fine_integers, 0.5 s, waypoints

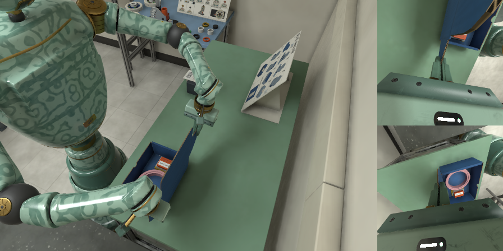R 541 -153 986, -12 17 -98, -99 -8 10, 2. L 512 173 985, -8 -18 -98, -99 -10 10, 2. Base. Camera 772 -327 1726, -32 54 -78, 87 50 -1
54095,-15286,98636,-22584,20970,3087,202,51192,17314,98471,21914,-19725,854,202,0,0,0

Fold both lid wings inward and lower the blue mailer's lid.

52759,-15300,98778,-19432,23807,2507,351,49716,16973,98782,24686,-16716,1093,351,-2,-18,-1
